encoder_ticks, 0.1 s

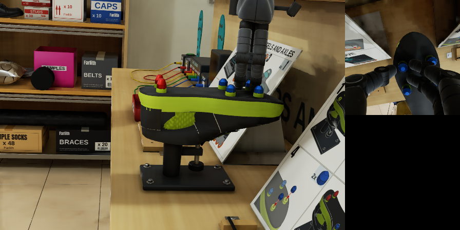R joints 146 19 -129 94 -72 51 -100, 746 -111 209, 0 0 -100, -27 -96 0, 20, tips 0 -23 177, 15 21 178, -15 19 177. Torso joints 326. Base. Camera 473 -968 359, 14 96 -26, 99 -13 7
3714,2263,580,3119,1228,2627,913,20,0,-23,177,15,21,178,-15,19,177,326,0,0,2048

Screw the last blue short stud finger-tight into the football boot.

3715,2264,579,3116,1226,2629,914,20,0,-23,177,15,21,178,-15,21,178,326,0,0,2048
